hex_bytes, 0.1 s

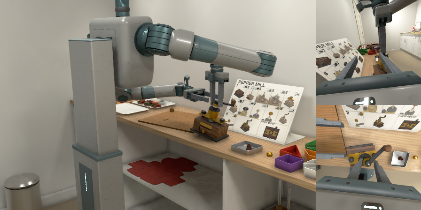R 283 419 1843, -1 100 1, 54 2 -84, 45. L 282 416 1965, 63 7 -77, -77 0 -63, 85. Base. Camera 607, -1 22 98, 100 3 0

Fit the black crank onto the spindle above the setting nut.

800800800800800800A847BD8667B981F7B47F63A5800800800
